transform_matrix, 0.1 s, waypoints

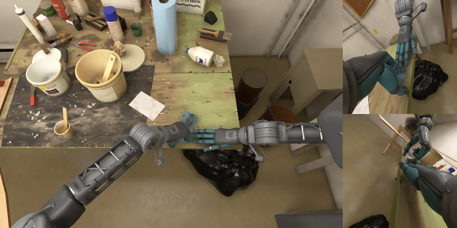R 397 22 765, 14 17 -97, 25 95 20, 30, tips 55 104 74, 27 143 97, 4 155 100, -18 144 98. L 415 169 823, 6 -9 -99, -40 91 -11, 35, tips 14 -9 124, 15 -74 126, 6 -44 74, -10 -40 66. Base. Camera 145 215 1587, 46 -3 -89, -13 -99 -4
right matrix: -0.957 0.253 0.143 0.397 0.275 0.946 0.170 0.022 -0.093 0.202 -0.975 0.765; gripper: 0.030; thumb: 0.055 0.104 0.074; index: 0.027 0.143 0.097; middle: 0.004 0.155 0.100; ring: -0.018 0.144 0.098
left matrix: -0.914 -0.402 0.057 0.415 -0.406 0.910 -0.090 0.169 -0.016 -0.105 -0.994 0.823; gripper: 0.035; thumb: 0.014 -0.009 0.124; index: 0.015 -0.074 0.126; middle: 0.006 -0.044 0.074; ring: -0.010 -0.040 0.066
base: 0.000 0.000 0.000

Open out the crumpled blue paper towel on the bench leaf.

right matrix: -0.960 0.256 0.115 0.392 0.267 0.959 0.097 0.017 -0.085 0.124 -0.989 0.751; gripper: 0.015; thumb: 0.056 0.104 0.074; index: 0.024 0.136 0.105; middle: 0.012 0.131 0.121
left matrix: -0.916 -0.402 -0.005 0.412 -0.401 0.914 0.052 0.171 -0.016 0.050 -0.999 0.824; gripper: 0.029; thumb: 0.015 -0.016 0.124; index: 0.015 -0.077 0.126; middle: 0.006 -0.043 0.074
